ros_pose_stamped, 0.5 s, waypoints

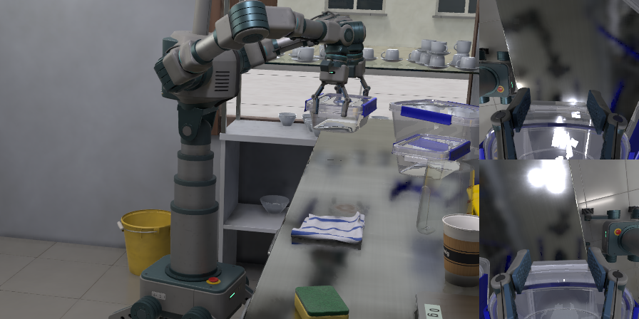R 487 -143 171, -1 -22 -98, -100 0 1, 70. L 488 134 172, 0 24 -97, 100 0 0, 70. Base. Camera 974 -2063 501, -36 90 -24, 93 37 3
right_pose: {position: {x: 0.4873, y: -0.1427, z: 0.1714}, orientation: {x: 0.702, y: -0.704, z: 0.075, w: 0.080}}
right_gripper: {position: 0.0701}
left_pose: {position: {x: 0.4883, y: 0.1336, z: 0.1716}, orientation: {x: -0.702, y: -0.702, z: -0.085, w: 0.084}}
left_gripper: {position: 0.0701}
base: {forward: 0.0000, left: 0.0000, turn_left: 0.000}

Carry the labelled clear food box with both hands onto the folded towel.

right_pose: {position: {x: 0.4868, y: -0.1393, z: 0.1727}, orientation: {x: 0.702, y: -0.704, z: 0.075, w: 0.078}}
right_gripper: {position: 0.0607}
left_pose: {position: {x: 0.4878, y: 0.1311, z: 0.1731}, orientation: {x: -0.703, y: -0.702, z: -0.083, w: 0.084}}
left_gripper: {position: 0.0606}
base: {forward: 0.0016, left: -0.0217, turn_left: 0.006}
